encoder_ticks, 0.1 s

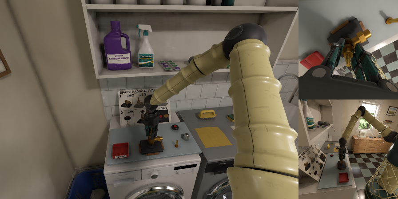R joints 136 40 12 106 121 44 100, 701 -416 134, 0 -1 -100, -95 -31 0, 30. Torso joints 734. Camera 128 -50 759, 75 -46 -49, -52 -85 0
3594,2500,2181,3253,3430,2551,3187,30,734

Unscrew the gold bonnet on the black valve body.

3580,2550,2235,3252,3373,2602,2900,0,735
